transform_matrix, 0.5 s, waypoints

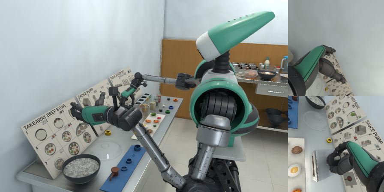R 550 -447 149, -1 1 -100, 68 73 0, 46, tips 14 13 124, 24 75 125, 6 75 125, -10 43 56, -22 42 51. L 478 248 471, 56 -83 10, -81 -51 28, 96, tips 15 12 123, 21 -106 124, 4 -106 125, -13 -107 122, -28 -104 102. Base. Camera 83 987 797, 22 -91 -35, -97 -24 1
right matrix: -0.730 0.683 -0.012 0.550 0.683 0.730 0.009 -0.447 0.014 -0.002 -1.000 0.149; gripper: 0.046; thumb: 0.014 0.013 0.124; index: 0.024 0.075 0.125; middle: 0.006 0.075 0.125; ring: -0.010 0.043 0.056; little: -0.022 0.042 0.051
left matrix: 0.185 -0.810 0.556 0.478 0.235 -0.513 -0.826 0.248 0.954 0.284 0.096 0.471; gripper: 0.096; thumb: 0.015 0.012 0.123; index: 0.021 -0.106 0.124; middle: 0.004 -0.106 0.125; ring: -0.013 -0.107 0.122; little: -0.028 -0.104 0.102
base: 0.000 0.000 0.000

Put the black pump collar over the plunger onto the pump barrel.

right matrix: -0.730 0.683 -0.011 0.550 0.683 0.730 0.008 -0.447 0.013 -0.002 -1.000 0.135; gripper: 0.032; thumb: 0.016 0.032 0.121; index: 0.023 0.064 0.124; middle: 0.007 0.066 0.123
